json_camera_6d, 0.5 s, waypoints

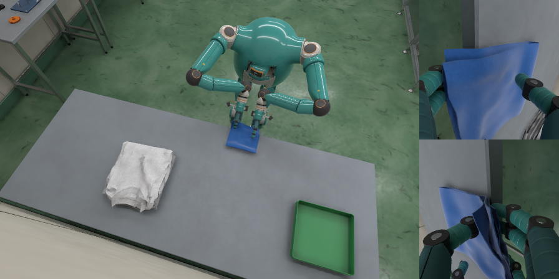R 156 -82 1412, -20 93 30, 20 -26 94, 2, tips 0 -10 144, 12 10 145, -12 9 145. L 260 -33 1390, -20 93 30, -19 26 -94, 67, tips 0 42 145, 12 -42 146, -12 -43 147. Base. Camera 1218, 1 -47 -88
{"right": {"position": [0.156, -0.082, 1.412], "rotation": [-0.959, -0.252, 0.128, 0.196, -0.264, 0.944], "gripper": 0.002, "thumb": [0.000, -0.010, 0.144], "index": [0.012, 0.010, 0.145], "middle": [-0.012, 0.009, 0.145]}, "left": {"position": [0.260, -0.033, 1.390], "rotation": [0.960, 0.252, -0.126, -0.194, 0.264, -0.945], "gripper": 0.067, "thumb": [0.000, 0.042, 0.145], "index": [0.012, -0.042, 0.146], "middle": [-0.012, -0.043, 0.147]}, "base": [0.000, 0.000, 0.000]}

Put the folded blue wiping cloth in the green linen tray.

{"right": {"position": [0.156, -0.082, 1.412], "rotation": [-0.959, -0.252, 0.128, 0.195, -0.265, 0.944], "gripper": 0.000, "thumb": [0.000, -0.003, 0.141], "index": [0.012, 0.005, 0.143], "middle": [-0.012, 0.004, 0.143]}, "left": {"position": [0.262, -0.042, 1.386], "rotation": [0.960, 0.251, -0.126, -0.193, 0.264, -0.945], "gripper": 0.050, "thumb": [0.000, 0.033, 0.145], "index": [0.012, -0.033, 0.147], "middle": [-0.012, -0.033, 0.147]}, "base": [0.000, 0.000, 0.000]}
